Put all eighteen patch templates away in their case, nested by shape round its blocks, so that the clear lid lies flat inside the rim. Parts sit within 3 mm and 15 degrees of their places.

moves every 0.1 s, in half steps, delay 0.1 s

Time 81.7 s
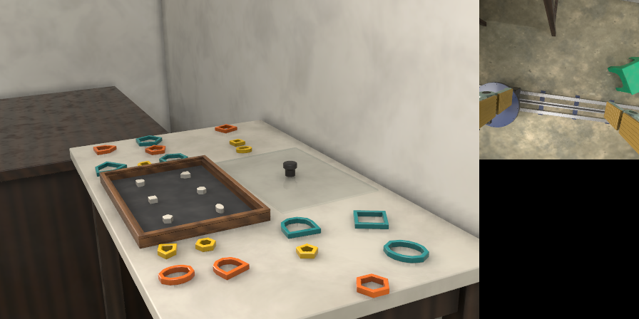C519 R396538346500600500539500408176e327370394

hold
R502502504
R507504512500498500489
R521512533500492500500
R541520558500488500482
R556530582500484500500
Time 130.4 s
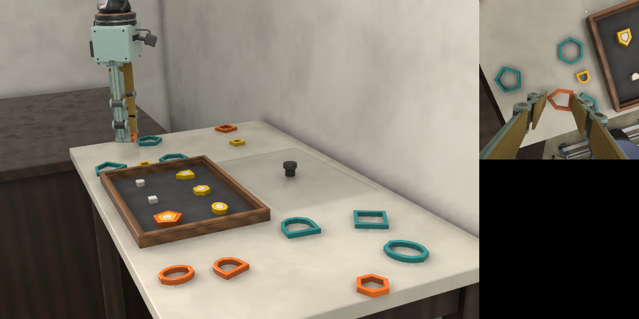C519 R430595586500600501492501400053e363427536

R547500454498426499500
R546500456498428499500
R544502455498428499500
R544502455501426498500
R545500453501426498500
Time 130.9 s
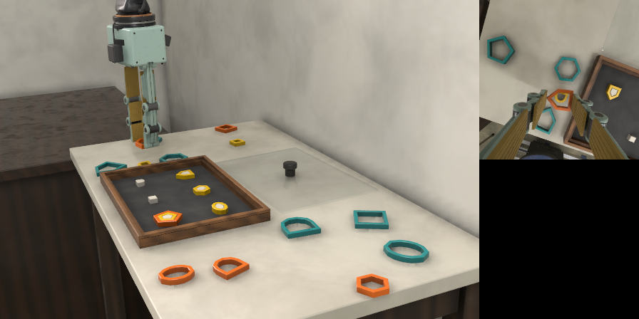C519 R443595573500600500564500423053e369429528

R545500453500428500500
R544500455498428499500
R546500456499426497500
R545500453499426497500
R546504456499428497500
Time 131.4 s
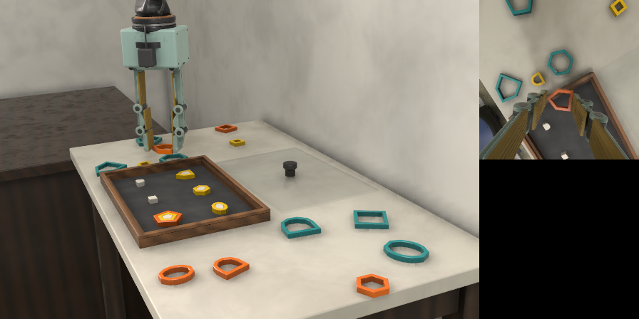C519 R455595560500600500598500483053e376432519

R542512458498432499500
R537520462498440499500
R528524473501456498500
R517522482501474498500
R507518493499488497500
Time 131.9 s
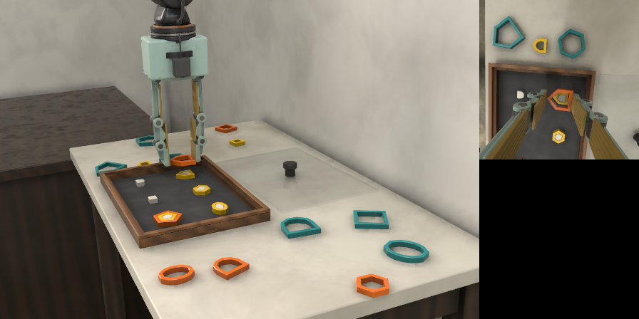C519 R465599550499600500593501536053e382438512

R501514498
R500506500
hold
hold
hold
R500502500500498500500
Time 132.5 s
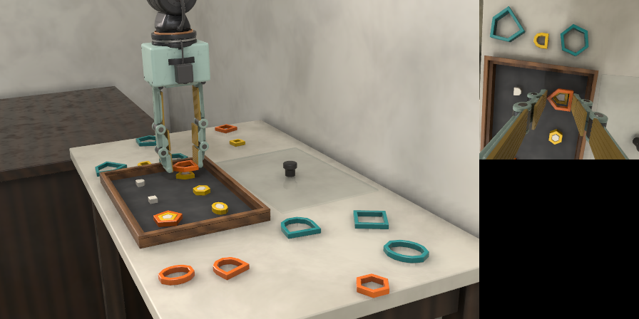C519 R465601550500600500592500538053e383440512

R500506500
R500510500
R500512500
R500512500
R500512500
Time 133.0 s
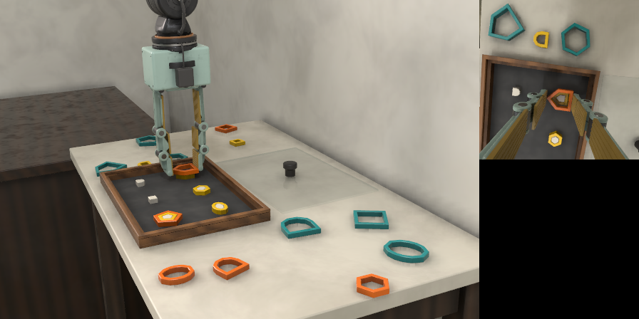C519 R465603549500600500592500539053e384442512

R499512502
R497510501
R498508499
hold
R500502500
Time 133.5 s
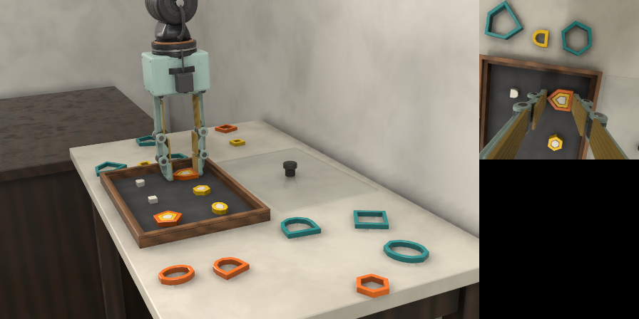C519 R465606550500600500592500539053e384443513

hold
hold
R500500500500500500514
R500500500500500500507
hold
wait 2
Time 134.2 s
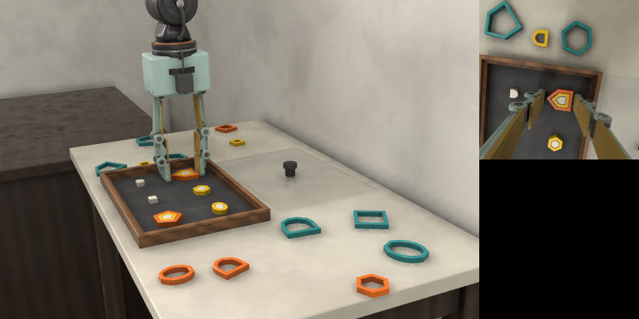C519 R465606550500600500592500539062e384443513

hold
R500494500
R500480500
R498464503
R493452507500500500503
R480456520500500500490
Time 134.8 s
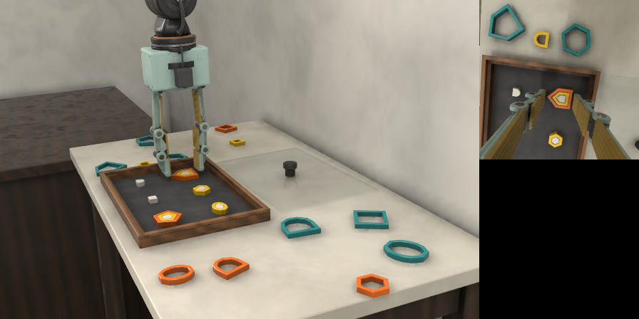C519 R465602550500600500592500539060e383440512

R457470536
R439490553499500502481
R427506564
R424518567499500502497
R431522560
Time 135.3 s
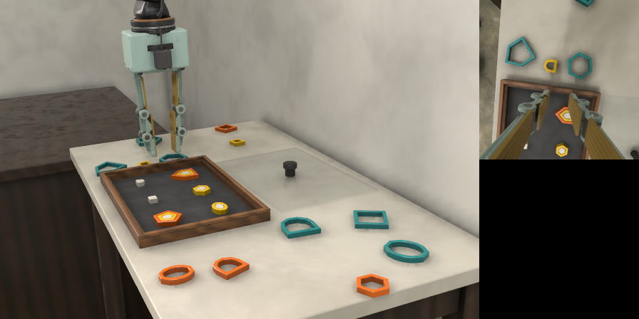C519 R452596561501600500592499539041e376432520

R450518543
R471514526
R488508511
R498502503
R500500500
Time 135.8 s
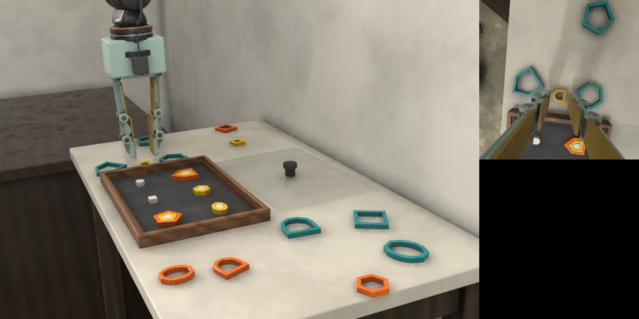C519 R441601571501600499592500539039e371432528

hold
hold
R500508500
R500518500
R500526500
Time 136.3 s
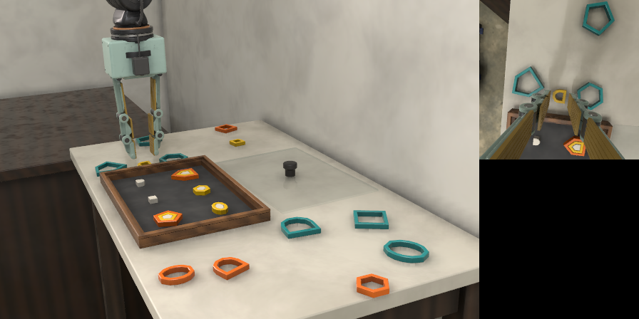C519 R441601571500600500592500539039e371432528

R500526500
R500522500
R500516500
R500508500
R500504500
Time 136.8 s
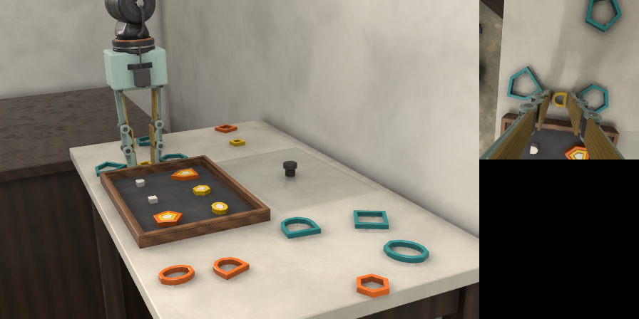C519 R441607571500600500592500539039e373436529

hold
R500500500500500500480
R500500500
hold
hold
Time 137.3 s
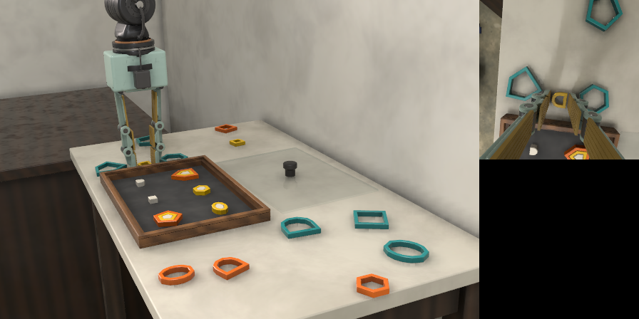C519 R441608571500600500592500539035e373437529

hold
hold
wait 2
R500484500
R500468500
R499450497500504500500
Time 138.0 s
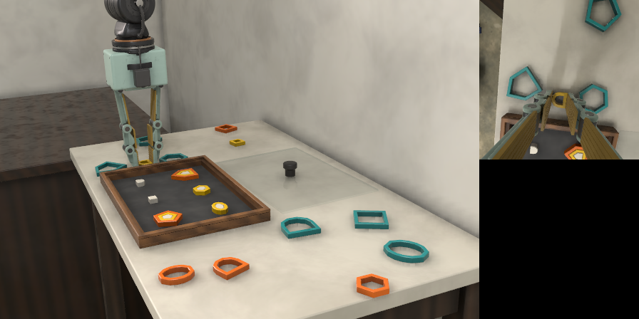C519 R441606571500600500592500539030e372436529

R501446496500512500500
R501456491499530502500
R503470485499548502500
R503490478501562503500
R502496475501570503500
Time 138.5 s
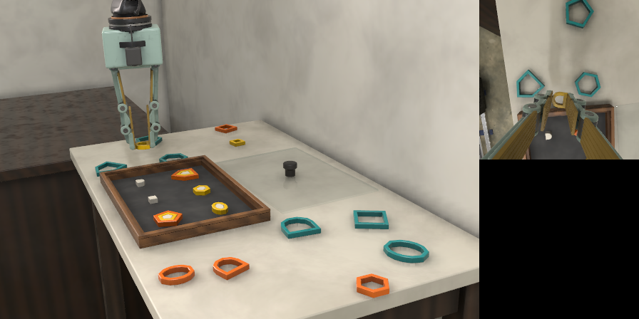C519 R441595569501600500598499518030e369427526

R503500473500574500500
R503502473497574501500
R503500473498572499500
R502500475500574500500
R500500474500574500500
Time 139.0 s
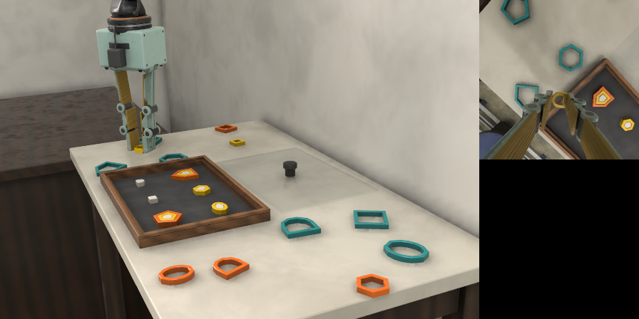C519 R442595562500600500584500445030e371425521

R503500473499574502500
R503500473499574502500
R503500473499574502500
R502500475498574499500
R502500475498574499500
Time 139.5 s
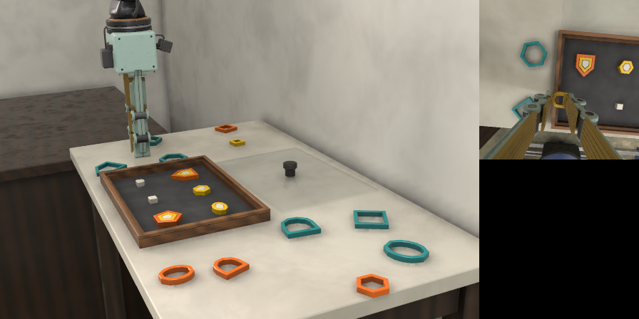C519 R442595554500600500527500404030e372423517

R502500475498574499500
R503500473500574500500
R503500473500574500500
R503498473500574500500
R502500475500574500500
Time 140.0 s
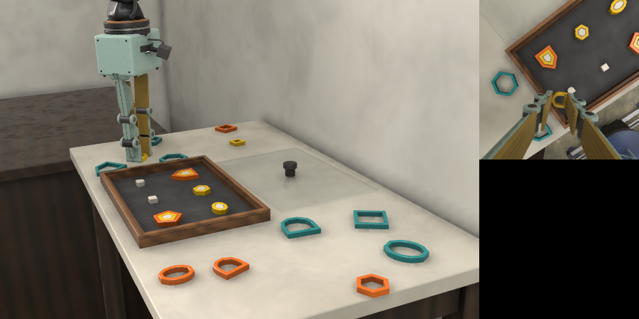C519 R443595547500600500458500409030e373422513

R502504475500574500500
R504512476500570500500
R503518478499562502500
R501524484500546500500
R501524491498528499500
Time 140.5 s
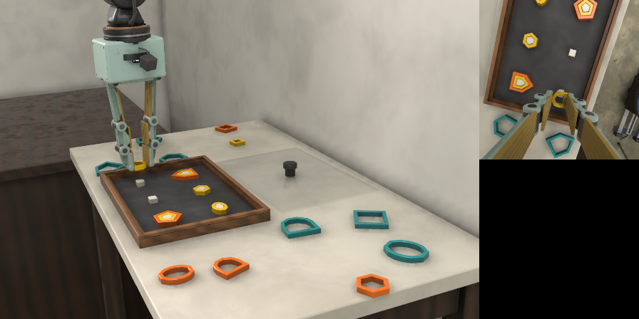C519 R444598541499600500412499453030e375422510

R501518496498512499500
R500514500
hold
R499502502501500498500
hold
